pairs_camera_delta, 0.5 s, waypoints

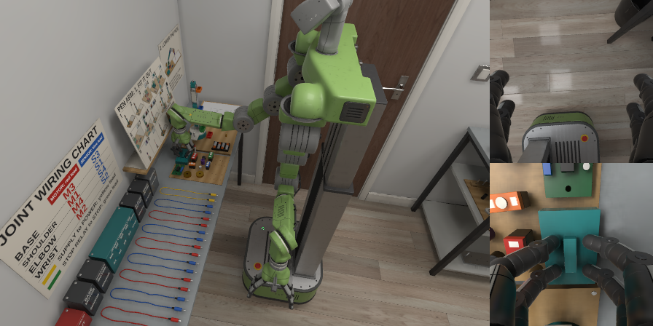R -320 -52 1523, -4 70 71, -99 -14 9, 23, tips 18 -19 147, 18 20 147, -18 20 147, -18 -19 147. L 92 471 1033, -12 90 42, -97 -20 15, 126, tips 18 74 147, 18 -74 147, -18 -74 147, -18 74 147. Base. Camera 1082, 4 -71 -71

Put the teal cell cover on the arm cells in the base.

R: position x=+1 y=+1 z=+1 rotation rx=+0.2 ry=+0.0 rz=+0.0 grip=-23 thumb thumb_x=+0 thumb_y=+12 thumb_z=+0 index index_x=+0 index_y=-8 index_z=+0 middle middle_x=+0 middle_y=-9 middle_z=+0 ring ring_x=+0 ring_y=+9 ring_z=+0 | L: position x=+0 y=+0 z=+0 | base forward=+0 left=+0 turn_left=+0.0
